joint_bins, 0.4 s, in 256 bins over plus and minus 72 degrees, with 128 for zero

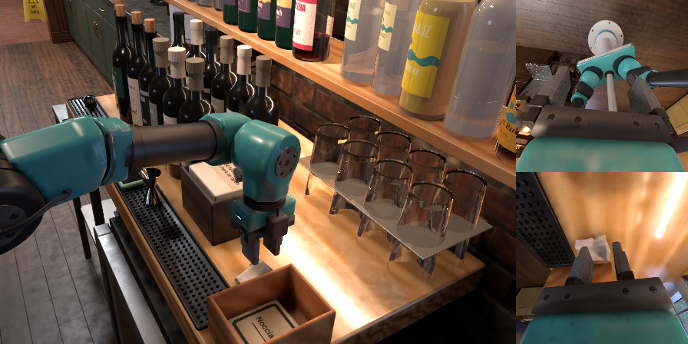R joints 15 27 73 -20 76 -77, 605 -559 55, -1 0 -100, 92 -40 -1, 34. L joints -60 18 81 -10 98 30, 361 -69 316, 0 0 -100, -51 -86 0, 94. Camera 84 -852 577, 73 43 -52, 53 -85 4

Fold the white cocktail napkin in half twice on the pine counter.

128 128 129 128 127 120 33 128 128 128 128 128 128 255
